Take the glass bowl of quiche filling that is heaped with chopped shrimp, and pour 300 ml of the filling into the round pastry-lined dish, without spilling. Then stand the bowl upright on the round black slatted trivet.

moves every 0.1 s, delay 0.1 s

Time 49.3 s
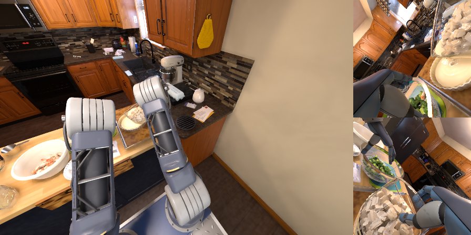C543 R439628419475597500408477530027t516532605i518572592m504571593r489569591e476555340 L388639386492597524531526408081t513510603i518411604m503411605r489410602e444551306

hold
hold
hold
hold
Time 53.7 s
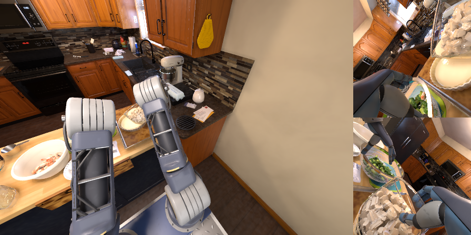C543 R439628419475597500408476530027t516532605i519572592m504571593r489569591e476555340 L388639386492597524531526408081t513510603i518411604m503411605r489410602e444551306

hold
hold
hold
hold
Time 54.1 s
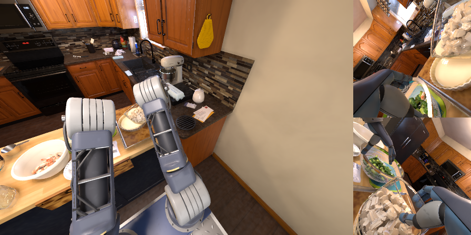C543 R439628419475597500408476530027t516532605i519572592m504571593r489569591e476555340 L388639386492597524531526408081t513510603i518411604m503411605r489410602e444551306

hold
hold
hold
hold
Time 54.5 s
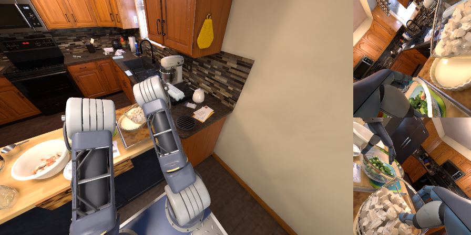C543 R439628419475597500408477530027t516532605i519572592m504571593r489569591e476555340 L388639386492597524531526408081t513510603i518411604m503411605r489410602e444551306

hold
hold
hold
hold
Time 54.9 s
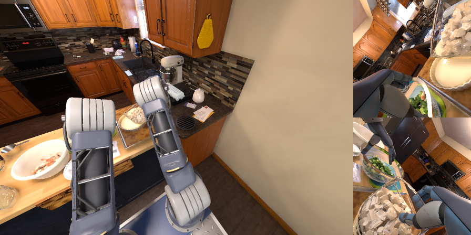C543 R439628419475597500408477530027t516532605i519572592m504571593r489569591e476555340 L388639386492597524531526408081t513510603i518411604m503411605r489410602e444551306

hold
hold
hold
hold
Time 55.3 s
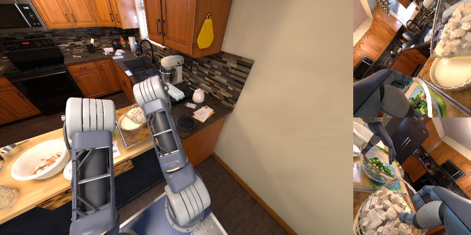C543 R439628419475597500408476530027t516532605i519572592m504571593r489569591e476555340 L388639386492597524531526408081t513510603i518411604m503411605r489410602e444551306

hold
hold
hold
hold
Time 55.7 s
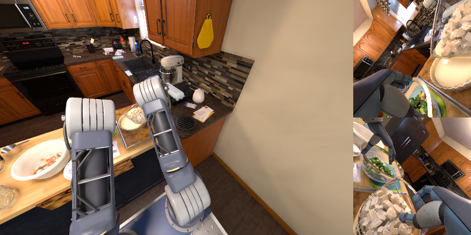C543 R439628419475597500408477530027t516532605i519572592m504571593r489569591e476555340 L388639386492597524531526408081t513510603i518411604m503411605r489410602e444551306

hold
hold
hold
hold
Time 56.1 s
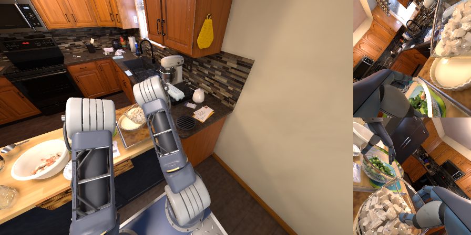C543 R439628419475597500408477530027t516532605i519572592m504571593r489569591e476555340 L388639386492597524531526408081t513510603i518411604m503411605r489410602e444551306

hold
hold
hold
hold
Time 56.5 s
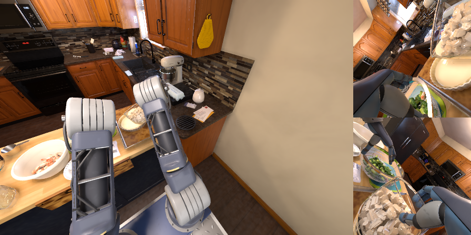C543 R439628419475597500408476530027t516532605i519572591m504571593r489569591e476555340 L388639386492597524531526408081t513510603i518411604m503411605r489410602e444551306

hold
hold
hold
hold
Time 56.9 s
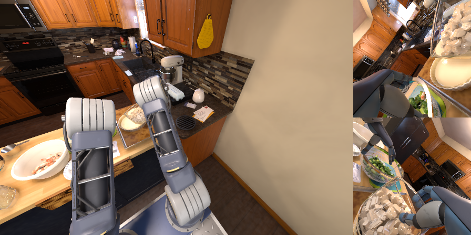C543 R439628419475597500408477530027t516532605i519572591m504571593r489569591e476555340 L388639386492597524531526408081t513510603i518411604m503411605r489410602e444551306

hold
hold
hold
hold
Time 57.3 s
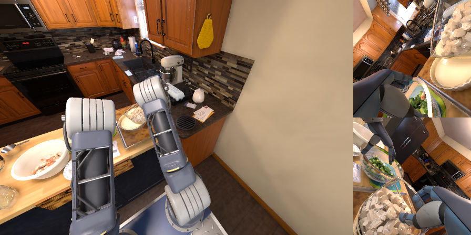C543 R439628419475597500408477530027t516532605i519572591m504571593r489569591e476555340 L388639386492597524531526408081t513510603i518411604m503411605r489410602e444551306

hold
hold
hold
hold
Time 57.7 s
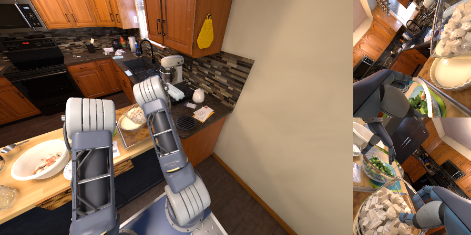C543 R439628419475597500408477530027t516532605i519572591m504571593r489569591e476555340 L388639386492597524531526408081t513510603i518411604m503411605r489410602e444551306

hold
hold
hold
hold
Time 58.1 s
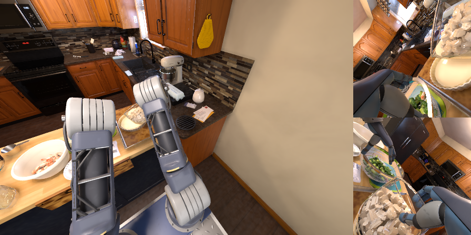C543 R439628419475597500408476530027t516532605i519572591m504571593r489569591e476555340 L388639386492597524531526408081t513510603i518411604m503411605r489410602e444551306

hold
hold
hold
hold
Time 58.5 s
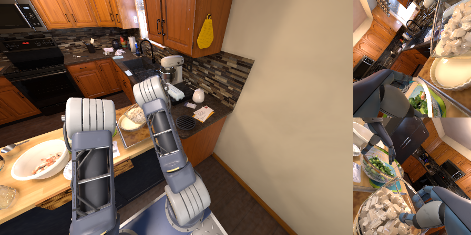C543 R439628419475597500408477530027t517532605i519572591m504571593r489569591e476555340 L388639386492597524531526408081t513510603i518411604m503411605r489410602e444551306

hold
R503493498503500504500
R505494497503500506500
R507493496504501508500
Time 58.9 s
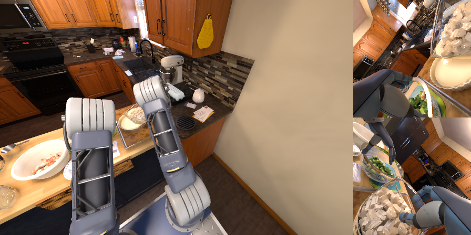C543 R440628419474597501408475529025t517534605i519571592m504571593r489569591e477555340 L388639386492597524531526408081t513510603i518411604m503411605r489410602e444551306

R508492495505501509500
R509492494505500510500
R509493494505500510500
R508493495505500510500
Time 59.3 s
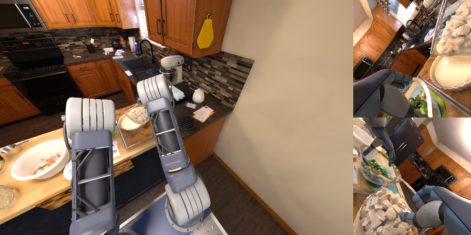C543 R443629417466594505410466528025t517534605i519572592m504571593r489569591e480553340 L388639386492597524531526408081t513510603i518411604m503411605r489410602e444551306

R508493495505500510500
R506493495504500510500
R505493496504500509500t499517493
R504494497504500507500t497518492
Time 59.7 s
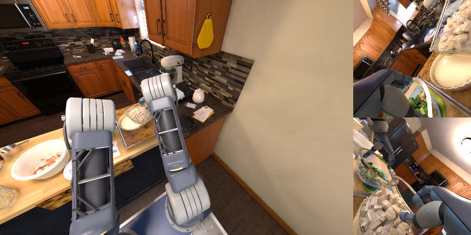C543 R445629415459591509413458527025t517534605i519571592m504571594r489569591e483552340 L388639386492597524531526408081t513510603i518411604m503411605r489410602e444551306

R504493498503501506500t496518492
R508492499t495519492
R513491501502502505500t496519492
R517491502
